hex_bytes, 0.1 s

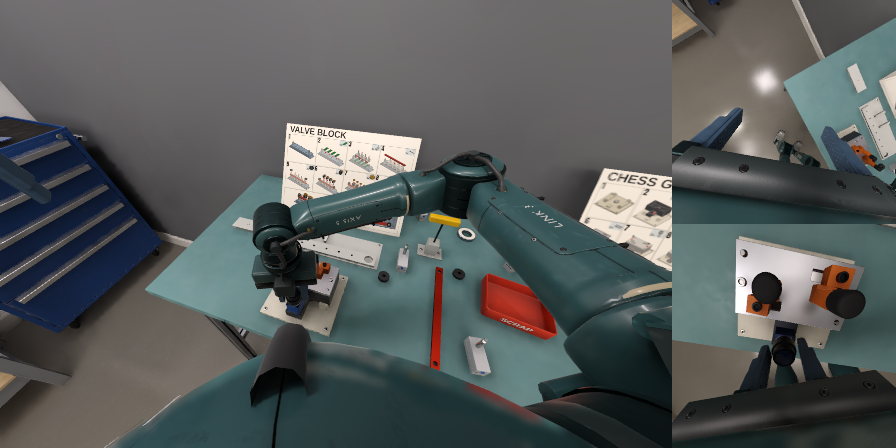R -93 452 235, 0 100 0, 100 0 9, 37. L -460 187 217, -13 97 22, 87 0 50, 110. Base. Head -10 45. Camera 1396, 0 71 71, 100 0 0

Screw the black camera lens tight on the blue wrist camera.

8008008008027FF527A9B800800800800800800000800800800800800
